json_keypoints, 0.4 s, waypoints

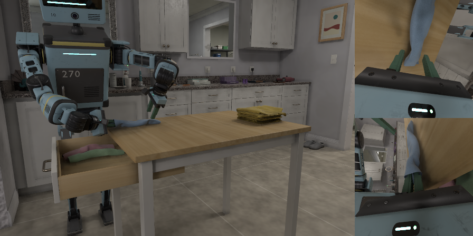R 493 97 784, -48 85 -22, 41 0 -91, 4. L 522 273 826, -49 -16 -86, -87 0 50, 48. Base. Camera 1630 -150 1017, -87 45 -18, 46 89 -1
{"right": {"points": [551.2, -5.0, 810.2, 488.1, 96.7, 795.2, 498.1, 96.8, 773.2]}, "left": {"points": [580.1, 292.9, 928.5, 491.9, 273.1, 842.5, 551.2, 273.2, 808.7]}, "base": [0.0, 0.0, 0.000]}

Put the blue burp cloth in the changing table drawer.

{"right": {"points": [550.9, -5.0, 810.6, 488.0, 96.6, 795.1, 497.5, 96.7, 774.2]}, "left": {"points": [547.0, 261.7, 957.8, 474.1, 248.7, 854.8, 553.2, 249.0, 831.8]}, "base": [0.0, 0.2, 0.000]}
